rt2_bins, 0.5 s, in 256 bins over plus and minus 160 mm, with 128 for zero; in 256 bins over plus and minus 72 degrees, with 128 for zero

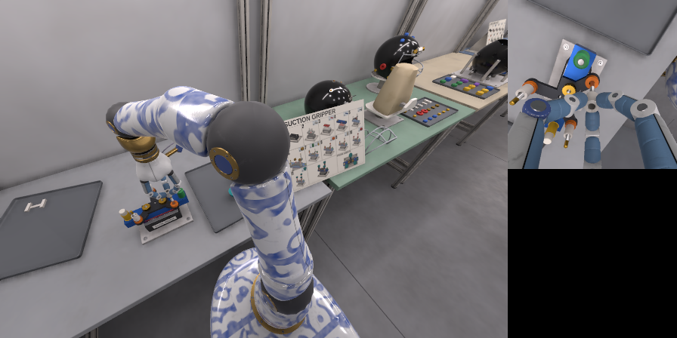R 447 168 184, 0 0 -100, -100 9 0, 13, tips 0 -15 145, 12 7 145, -12 7 145. Base. Head -30 47. Camera 9 111 657, 59 -34 -73, -50 -87 0

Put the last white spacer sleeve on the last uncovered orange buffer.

0 128 128 117 128 128 128 255 128 128 128 128 128 128 128 128 128 128 128 128 128 128
